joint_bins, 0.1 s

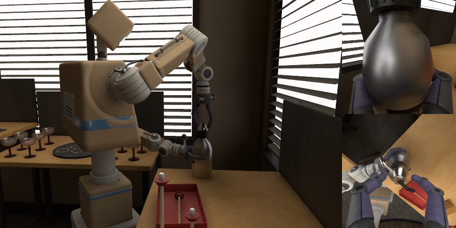R joints 126 -3 -131 78 -54 42 -107, 444 -106 1031, -1 0 -100, 15 -99 0, 57, tips 0 -37 146, 0 36 146. L joints 28 0 -56 58 -9 20 109, 458 -133 888, 47 -88 1, -88 -47 0, 64, tips 0 44 144, 0 -37 144. Torso joints 523. Base. Camera -296 -1034 1286, 51 84 -17, 85 -52 -1

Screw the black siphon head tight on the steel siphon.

125 128 128 129 129 125 129 117 128 128 128 128 128 128 128 128 128 128 128 128 128 100 128 128 128 128 128 128 128 128 128 128
